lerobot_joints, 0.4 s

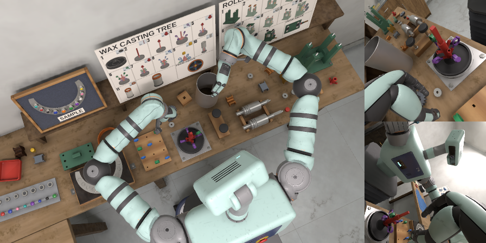R joints 110 62 -85 74 -48 115 33, 500 -125 234, -14 48 -86, -74 53 42, 17, tips 13 19 104, 13 60 106, 5 37 62. L joints 94 51 -63 100 126 -96 11, 503 77 97, -1 33 -94, -5 94 33, 18, tips 12 -18 105, 13 -61 106, 5 -37 62. Torso joints 156. Base. Camera 138 158 1337, 26 -11 -96, -40 -92 0
{"right_j1.pos": 110.3, "right_j2.pos": 62.2, "right_j3.pos": -85.5, "right_j4.pos": 74.2, "right_j5.pos": -48.3, "right_j6.pos": 114.8, "right_j7.pos": 32.7, "right_grip.pos": 22, "right_thumb_x.pos": 12.8, "right_thumb_y.pos": 18.6, "right_thumb_z.pos": 104.2, "right_index_x.pos": 13.1, "right_index_y.pos": 60.5, "right_index_z.pos": 105.7, "right_middle_x.pos": 4.8, "right_middle_y.pos": 36.8, "right_middle_z.pos": 62.5, "left_j1.pos": 94.2, "left_j2.pos": 51.2, "left_j3.pos": -63.5, "left_j4.pos": 99.8, "left_j5.pos": 126.0, "left_j6.pos": -95.6, "left_j7.pos": 10.6, "left_grip.pos": 22, "left_thumb_x.pos": 12.4, "left_thumb_y.pos": -18.2, "left_thumb_z.pos": 104.7, "left_index_x.pos": 12.7, "left_index_y.pos": -60.6, "left_index_z.pos": 105.7, "left_middle_x.pos": 5.1, "left_middle_y.pos": -36.7, "left_middle_z.pos": 62.4, "t1.pos": 156.1, "forward.pos": 0.0, "left.pos": 0.0, "turn_left.pos": 0.0}

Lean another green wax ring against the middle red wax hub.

{"right_j1.pos": 110.3, "right_j2.pos": 62.1, "right_j3.pos": -85.5, "right_j4.pos": 73.9, "right_j5.pos": -48.4, "right_j6.pos": 115.0, "right_j7.pos": 32.5, "right_grip.pos": 22, "right_thumb_x.pos": 12.6, "right_thumb_y.pos": 18.6, "right_thumb_z.pos": 104.2, "right_index_x.pos": 13.0, "right_index_y.pos": 60.4, "right_index_z.pos": 105.7, "right_middle_x.pos": 4.7, "right_middle_y.pos": 36.9, "right_middle_z.pos": 62.6, "left_j1.pos": 82.8, "left_j2.pos": 58.8, "left_j3.pos": -57.8, "left_j4.pos": 103.9, "left_j5.pos": 125.5, "left_j6.pos": -89.4, "left_j7.pos": -1.2, "left_grip.pos": 22, "left_thumb_x.pos": 12.6, "left_thumb_y.pos": -18.1, "left_thumb_z.pos": 104.8, "left_index_x.pos": 12.6, "left_index_y.pos": -60.5, "left_index_z.pos": 105.6, "left_middle_x.pos": 4.8, "left_middle_y.pos": -36.8, "left_middle_z.pos": 61.9, "t1.pos": 156.1, "forward.pos": -0.1, "left.pos": -0.1, "turn_left.pos": 0.0}
